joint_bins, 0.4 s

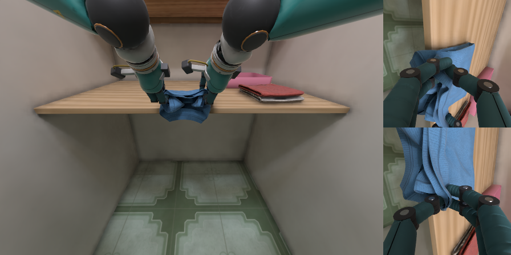R joints 102 49 -86 114 26 -71 99, 600 -26 854, 78 17 -61, 61 2 79, 0, tips 0 -8 145, 12 6 146, -12 6 145. L joints 113 55 -101 120 -150 75 112, 589 107 854, 79 1 -62, 62 2 79, 0, tips 0 5 144, 12 -1 146, -12 -7 146. Torso joints 397. Base. Head 2 28. Camera 188 3 951, 88 3 -47, 3 -100 0

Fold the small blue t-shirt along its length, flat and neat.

125 125 124 121 123 134 130 0 128 128 128 128 128 128 128 128 128 122 126 126 122 122 124 129 0 128 128 128 128 128 128 128 128 128 130 128 128 128 128 128
